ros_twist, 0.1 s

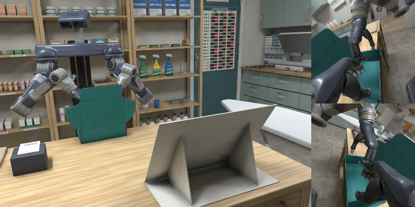R 448 -34 987, -11 12 -99, 53 84 4, 45, tips 15 17 124, 21 76 125, 4 77 125, -13 77 122, -27 79 109. L 448 77 987, -13 -11 -99, -51 86 -3, 49, tips 15 -15 124, 21 -79 125, 4 -79 125, -12 -79 122, -27 -82 109. Base. Camera 1774 -190 1347, -90 36 -25, 38 92 -3

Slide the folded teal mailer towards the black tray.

right_twist: {linear: {x: 0.049, y: -0.097, z: -0.007}, angular: {x: -0.03, y: 0.09, z: 0.64}}
right_gripper: {position: 0.045}
right_thumb: {thumb_x: 0.000, thumb_y: 0.000, thumb_z: 0.000}
right_index: {index_x: 0.000, index_y: 0.000, index_z: 0.000}
right_middle: {middle_x: 0.000, middle_y: 0.000, middle_z: 0.000}
right_ring: {ring_x: 0.000, ring_y: 0.000, ring_z: 0.000}
right_little: {little_x: 0.000, little_y: 0.000, little_z: 0.000}
left_twist: {linear: {x: -0.057, y: -0.090, z: 0.003}, angular: {x: -0.04, y: -0.06, z: 0.72}}
left_gripper: {position: 0.050}
left_thumb: {thumb_x: 0.000, thumb_y: 0.000, thumb_z: 0.000}
left_index: {index_x: 0.000, index_y: 0.000, index_z: 0.000}
left_middle: {middle_x: 0.000, middle_y: 0.000, middle_z: 0.000}
left_ring: {ring_x: 0.000, ring_y: 0.000, ring_z: 0.000}
left_little: {little_x: 0.000, little_y: 0.000, little_z: 0.000}
cmd_vel: {linear: {x: 0.000, y: 0.000}, angular: {z: 0.00}}
